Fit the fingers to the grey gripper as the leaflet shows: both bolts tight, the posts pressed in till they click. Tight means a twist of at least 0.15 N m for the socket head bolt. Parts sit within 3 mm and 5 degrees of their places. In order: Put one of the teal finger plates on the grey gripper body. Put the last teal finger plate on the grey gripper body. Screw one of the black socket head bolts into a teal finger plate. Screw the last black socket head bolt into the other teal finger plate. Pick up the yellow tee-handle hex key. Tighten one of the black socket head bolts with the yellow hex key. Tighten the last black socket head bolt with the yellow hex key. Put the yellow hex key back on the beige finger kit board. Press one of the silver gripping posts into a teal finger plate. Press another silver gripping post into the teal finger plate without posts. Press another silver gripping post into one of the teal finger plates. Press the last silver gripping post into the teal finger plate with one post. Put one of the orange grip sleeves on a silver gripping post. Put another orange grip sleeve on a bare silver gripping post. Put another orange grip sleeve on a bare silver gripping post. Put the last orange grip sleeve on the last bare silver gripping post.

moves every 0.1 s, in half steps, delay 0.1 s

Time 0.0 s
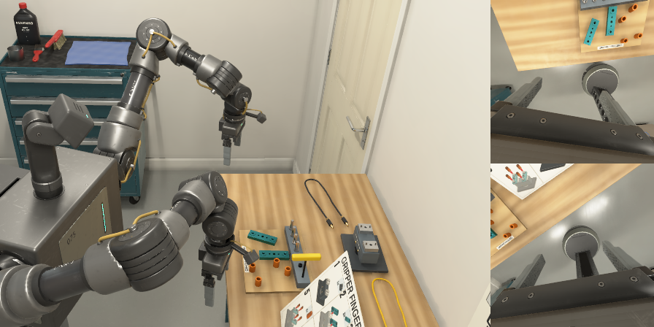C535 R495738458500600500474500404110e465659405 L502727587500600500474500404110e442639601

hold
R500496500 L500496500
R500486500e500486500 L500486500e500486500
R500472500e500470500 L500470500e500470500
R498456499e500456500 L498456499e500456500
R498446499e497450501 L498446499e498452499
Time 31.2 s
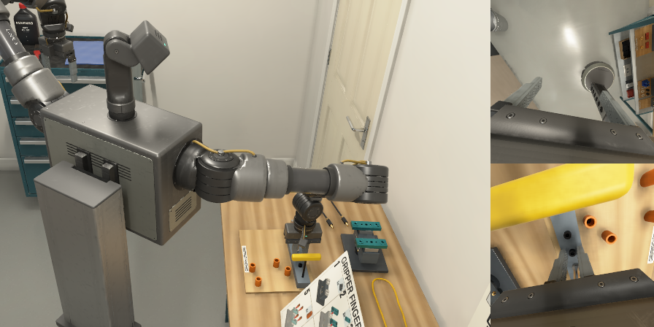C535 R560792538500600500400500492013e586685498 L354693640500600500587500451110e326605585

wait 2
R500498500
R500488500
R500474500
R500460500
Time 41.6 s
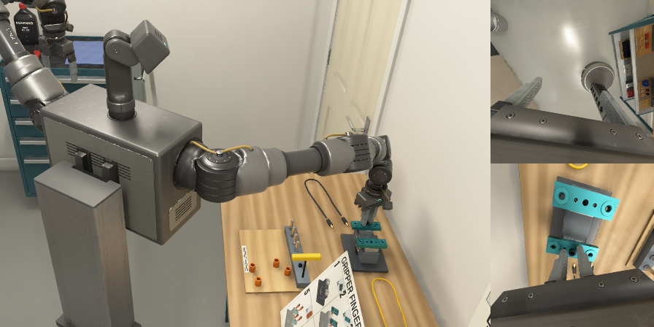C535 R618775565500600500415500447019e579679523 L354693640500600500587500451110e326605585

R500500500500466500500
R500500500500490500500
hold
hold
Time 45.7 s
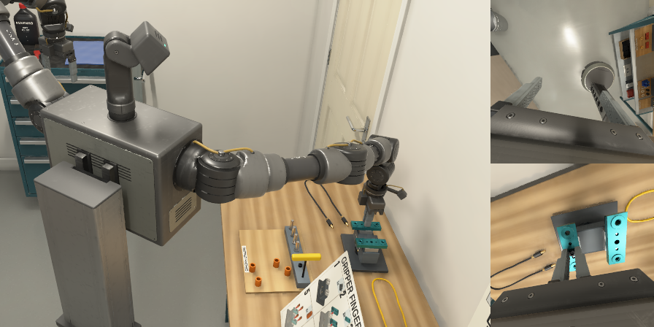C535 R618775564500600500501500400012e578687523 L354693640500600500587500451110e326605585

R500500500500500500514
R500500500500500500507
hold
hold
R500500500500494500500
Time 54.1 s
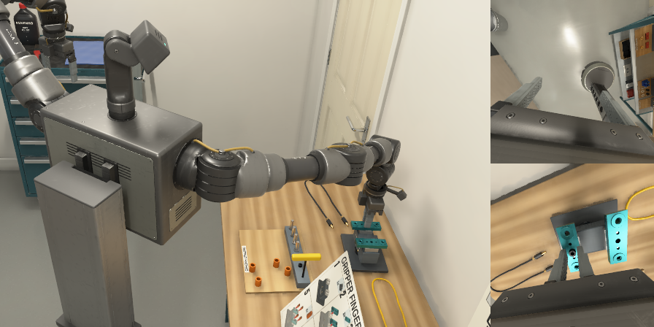C535 R618776565500600500499500400019e577688524 L354693640500600500587500451110e326605585

R500498500500410500500
R500498500500392500500
R502498500500382500500e503478497
R500500500500378500500
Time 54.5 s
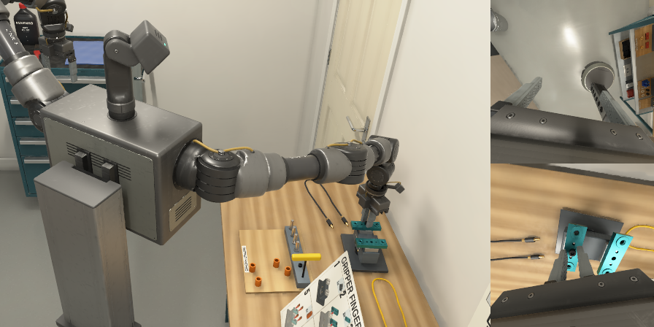C535 R618775564500600500551500414019e578686523 L354693640500600500587500451110e326605585

R500500500500378500500
R500500500500378500500
R500500500500378500500
R500500500500378500500
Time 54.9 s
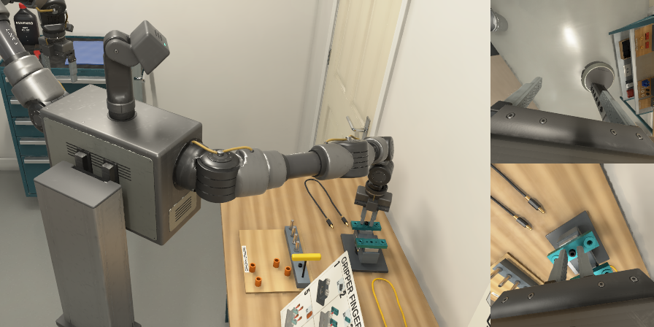C535 R618775565500600500598500479019e579683523 L354693640500600500587500451110e326605585

R500500500500380500500
R500498500500380500500e500490500
R500498500500380500500
R500500498500380500500e500502498
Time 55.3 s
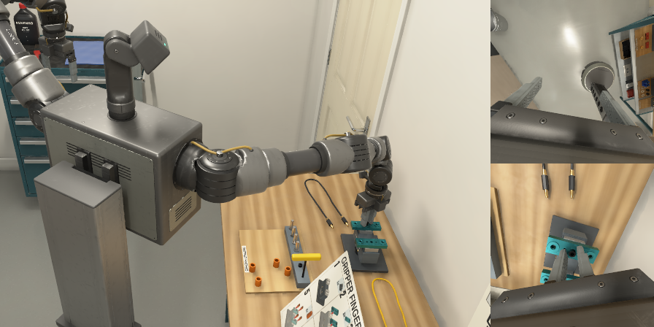C535 R618775565500600500581500558019e579680523 L354693640500600500587500451110e326605585

R500500500500380500500
R500500500500380500500e500506498
R500500500500378500500
R500502498500380500500e501504496
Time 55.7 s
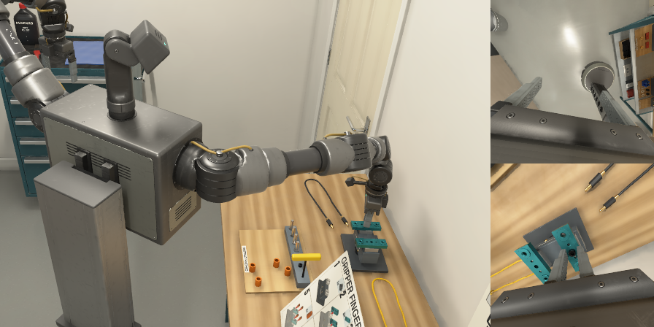C535 R618775565500600500512500599019e579679523 L354693640500600500587500451110e326605585

R500500500500378500500
R500500500500378500500e502502500
R500498500500378502500e498504501
R500500500500380500500e500506498
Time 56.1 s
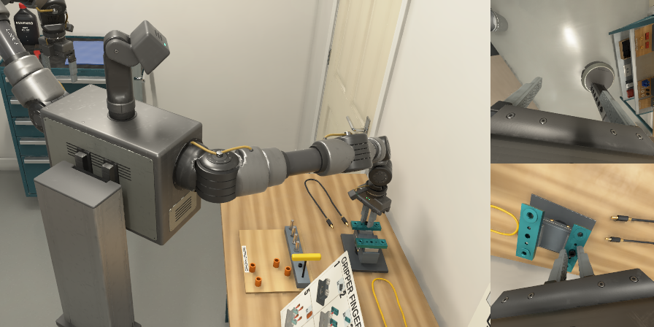C535 R618775565500600500435500576019e579679523 L354693640500600500587500451110e326605585

R500500500500378500500
R500500500500378500500e500500500
R498500500500378502500
R500500500500382502500e498502500
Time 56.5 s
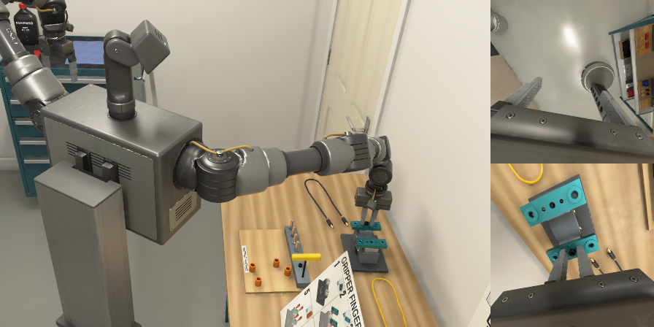C535 R618775565500600500400500504019e579679523 L354693640500600500587500451110e326605585

R500498500500394500500 Le500500500
R500500500500414500500
R500496500502450500500
R499502498500480500500
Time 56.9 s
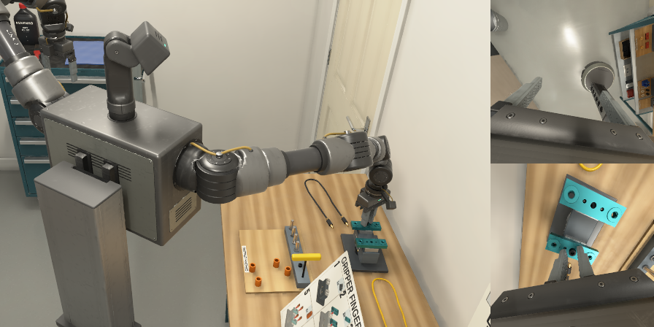C535 R618775565500600500422500437019e579677523 L354692640500600500587500451110e326605585

hold
R500500500500500500500
hold
R500500500500500500481
hold
